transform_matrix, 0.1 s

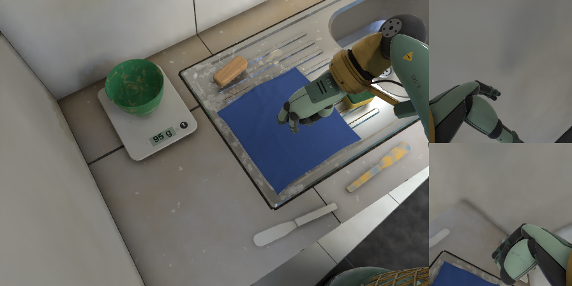R 196 -513 1011, 7 -3 -100, 96 -27 8, 0, tips 18 37 67, 15 39 104, 5 36 62. L 438 -47 1077, 0 0 -100, -100 0 0, 81, tips 13 10 103, 18 -89 104, 3 -89 105. Camera 436 -352 1519, -20 -37 -91, -86 52 -2
right matrix: 0.271 0.960 0.072 0.196 0.963 -0.269 -0.033 -0.513 -0.012 0.078 -0.997 1.011; gripper: 0.000; thumb: 0.018 0.037 0.067; index: 0.015 0.039 0.104; middle: 0.005 0.036 0.062
left matrix: 0.001 -1.000 -0.001 0.438 -1.000 -0.001 0.002 -0.047 -0.002 0.001 -1.000 1.077; gripper: 0.081; thumb: 0.013 0.010 0.103; index: 0.018 -0.089 0.104; middle: 0.003 -0.089 0.105

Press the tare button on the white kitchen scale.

right matrix: 0.386 0.917 0.099 0.210 0.922 -0.382 -0.058 -0.539 -0.015 0.113 -0.993 1.001; index: 0.014 0.039 0.104
left matrix: 0.001 -1.000 -0.001 0.438 -1.000 -0.001 0.001 -0.047 -0.001 0.001 -1.000 1.078
